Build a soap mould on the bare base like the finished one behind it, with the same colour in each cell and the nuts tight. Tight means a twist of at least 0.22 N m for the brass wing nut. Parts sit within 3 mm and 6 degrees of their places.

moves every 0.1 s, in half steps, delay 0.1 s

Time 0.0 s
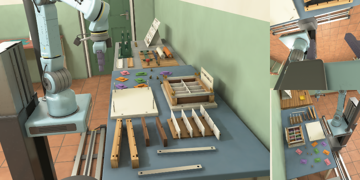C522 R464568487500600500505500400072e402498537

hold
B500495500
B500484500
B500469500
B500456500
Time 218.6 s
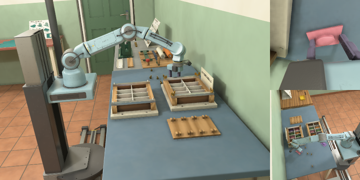C522 R561646632500600500433500574058e487566647

R500502500500500500460
R500500500500500500460
R500500500500500500460
R500500500500500500460
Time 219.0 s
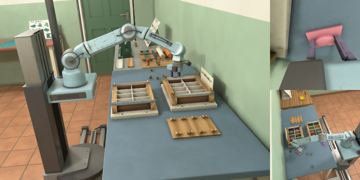C522 R561646632500600500433500574046e487566647

R500500500500500500490
R500500500500500500490
R500498500500500500490
R500486500
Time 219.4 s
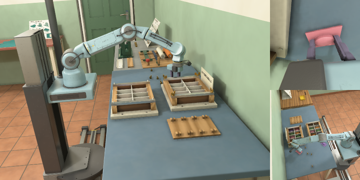C522 R561646632500600500433500574045e487566647

R500474500
R500470500
R500474500
R500484500
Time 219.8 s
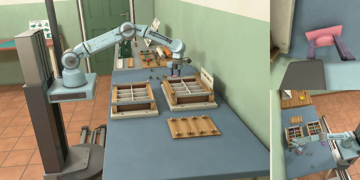C522 R561641632500600500433500574045e486563647

hold
hold
hold
R490478490500496500500
R479454476500492500500
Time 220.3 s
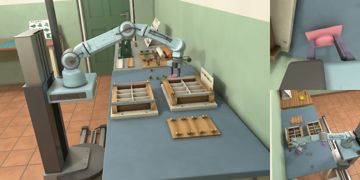C522 R561640632500600500433500574045e486562647

R465436458500488500500
R454430442500484500500
R446432435500482500500
R442436432500482502500
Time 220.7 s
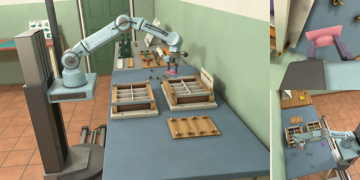C522 R554627623501600500427500568045e480549644

R439458427500480502500e459440455
R435478417500478500500
R432490414500478500500
R430496414500476502500
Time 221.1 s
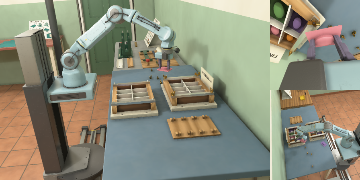C522 R540618607501600500417500556045e470535634

R432498416500476502500
R432500414500478500500
R430500412500478500500
R428500414500476502500
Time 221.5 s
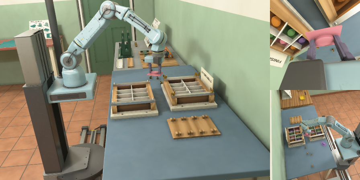C522 R525617588500600500408500540045e462528624

R428498416500476502500
R430498416500478500500
R430498416500478500500
R428502414498476500500
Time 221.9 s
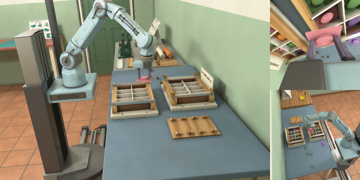C522 R509617569500600501403500522045e454524612

R428502416498476500500
R428502416500478500500
R436508423500480500500
R449518437500482500500
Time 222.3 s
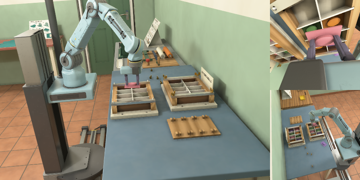C522 R493617550500600500400500504045e447523601

R467534458500488500500
R481546475500494500500
R492544491
R498532498
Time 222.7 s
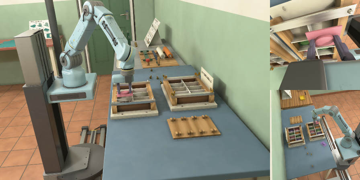C522 R485624540500600501400500494045e445526593

R500518502
hold
hold
hold
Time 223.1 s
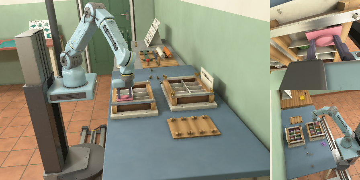C522 R484629540500600501400500494045e446528591

R500500500
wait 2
R499502496
R496506493
R497512495
R500516498
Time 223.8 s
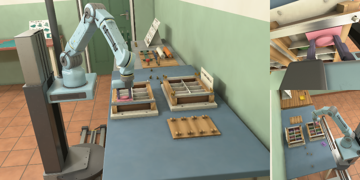C522 R484630539500600501400500494045e447529590

R500516500
R498514498
hold
R500502500
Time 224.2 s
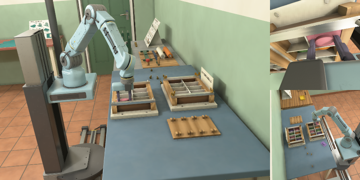C522 R484633539500600501400500494045e447530589

hold
hold
R500510500
R500522500
R500532500
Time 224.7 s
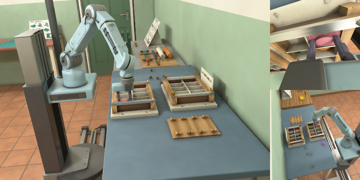C522 R484635539500600500400500494045e448531589

R500534500
R500524500
R500512500
hold
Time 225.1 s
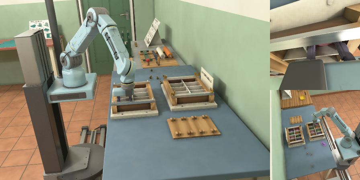C522 R484641539500600501400500494045e450533587

R500502500
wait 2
R502502502
R504502501500500500515
R504502499500500500505
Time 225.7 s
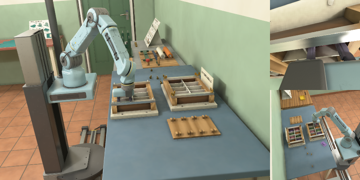C522 R484641539500600500400500494045e450534587

hold
hold
R500496500
R498480500
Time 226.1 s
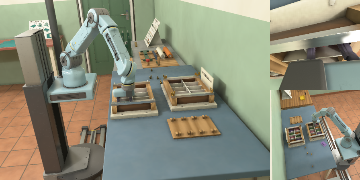C522 R485641539500600500400500494050e450534587

R498460500
R498438502e477468517
R499426506500502500500e472464524
R495440525500510500500e478464535
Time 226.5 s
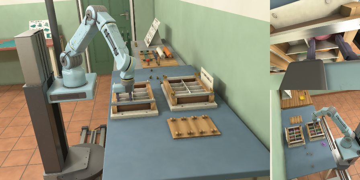C522 R484633539500600500400500494050e447530589

R492464551500520500500e487464545
R489484569500528500500e492466551
R488496582500534500508e493468556
R486500586500536502500
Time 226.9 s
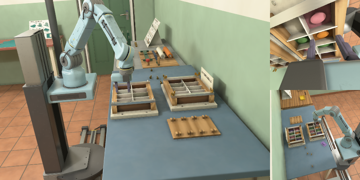C522 R483624549500600500400500508050e444521599

R485500587500536502500
R485500587500536500500
R484500585500536500500
R484500585500536500500
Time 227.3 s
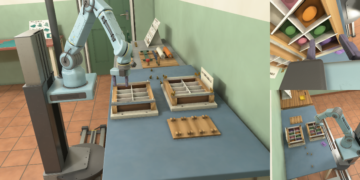C522 R479624568500600500407500536058e442515612

R485500587500536500500
R486500584502534500500
R486500586502536500500
R485500587500536500500
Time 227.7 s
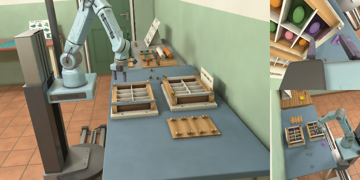C522 R476624587500600500420500560058e438511624

R486502582500534500500
R486514584500536500500
R486528582500534500500
R489546567500528500500
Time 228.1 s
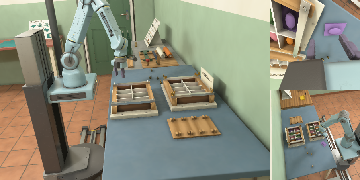C522 R473625606501600500439501579058e435508636

R493556546502520500500
R497556525502510500500
R498546509500504500500
R498530502
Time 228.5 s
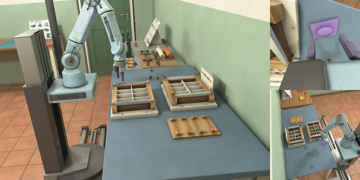C522 R471636617501600500453501588058e443512639

R500514500
R500504500
hold
hold
